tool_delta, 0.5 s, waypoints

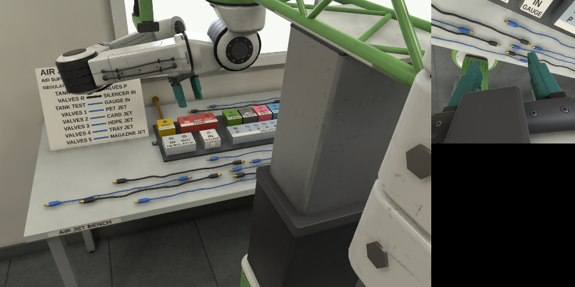R -71 523 996, 26 94 -20, 62 0 79, 68. Base. Camera 755, 1 57 82, 100 -2 0

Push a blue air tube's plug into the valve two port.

R414620546485479466487 B500500500
